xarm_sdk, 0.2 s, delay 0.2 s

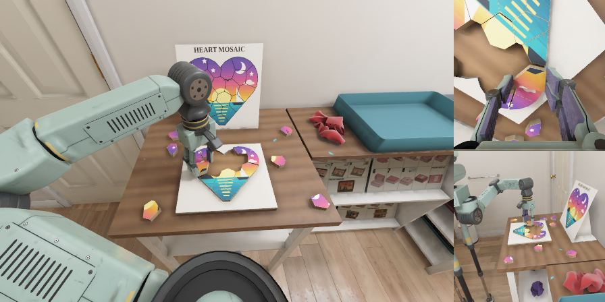R 588 37 910, 0 1 -100, -62 78 1, 51. Base. Head -5 46. Camera 236 -7 1317, 69 -6 -72, -9 -100 0
arm.set_servo_cartesian([587.9, 37.0, 909.7, 179.7, 0.1, -141.4])
arm.set_gripper_position(364)
base.move(0.0, 0.0, 0.0)
head.move(-5.2, 45.9)

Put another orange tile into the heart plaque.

arm.set_servo_cartesian([587.9, 37.6, 899.2, 179.7, 0.1, -140.9])
arm.set_gripper_position(333)
head.move(-5.3, 45.8)
